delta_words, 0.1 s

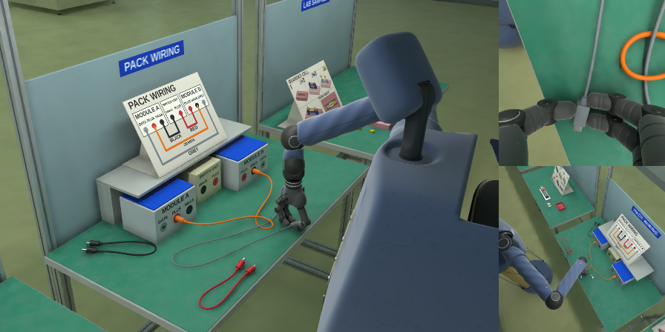R 173 1119 1628, 4 100 2, -63 1 77, 12, tips 0 -19 159, 15 16 160, -15 17 160. Base. Camera 1124, 0 47 88, 100 -1 0

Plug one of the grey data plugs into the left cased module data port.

R right 0 close 12t500512493i500493496m500492496 B500500500
